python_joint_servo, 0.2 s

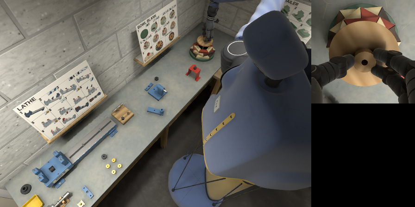R joints 74 123 -106 88 -62 10 -55, 53 -1008 1025, -1 1 -100, -35 94 1, 28, tips 0 -25 176, 15 26 177, -15 24 177. Torso joints 912. Base. Camera 370 380 2106, 4 -53 -84, -100 -8 0
arm.servo_j([1.290, 2.155, -1.845, 1.535, -1.075, 0.172, -0.956])
arm.gripper.move(0.028)
arm.move_thumb(0.000, -0.025, 0.176)
arm.move_index(0.015, 0.026, 0.177)
arm.move_middle(-0.015, 0.024, 0.177)
torso.move(0.912)
base.move(0.000, 0.000, 0.000)

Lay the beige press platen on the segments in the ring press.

arm.servo_j([1.295, 2.155, -1.854, 1.535, -1.066, 0.170, -0.953])
arm.gripper.move(0.013)
arm.move_thumb(0.000, -0.009, 0.170)
arm.move_index(0.015, 0.012, 0.173)
arm.move_middle(-0.015, 0.011, 0.173)
